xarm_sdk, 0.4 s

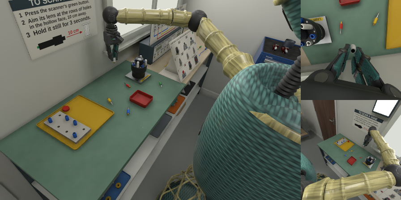R 828 -261 216, 0 0 -100, 46 89 0, 15. Camera 214 503 743, 30 -69 -66, -87 -48 10
arm.set_servo_cartesian([828.2, -261.3, 216.3, 179.9, -0.1, 152.7])
arm.set_gripper_position(117)

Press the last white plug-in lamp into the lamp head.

arm.set_servo_cartesian([814.9, -358.7, 229.3, 180.4, -0.3, 163.9])
arm.set_gripper_position(0)
